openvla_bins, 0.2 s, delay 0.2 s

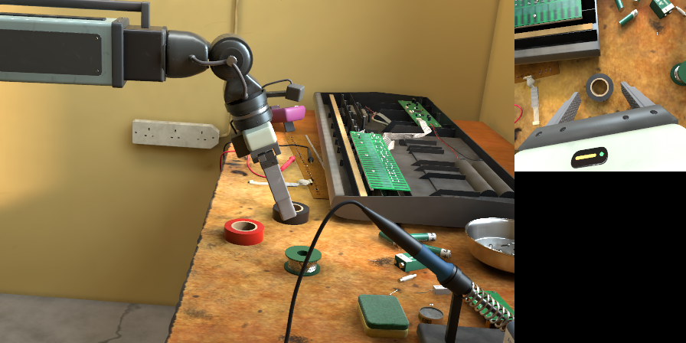R 43 48 1062, 33 88 33, 9 32 -94, 90. Camera 1161, 6 -95 -31

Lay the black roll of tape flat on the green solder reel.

130 129 129 127 126 133 116
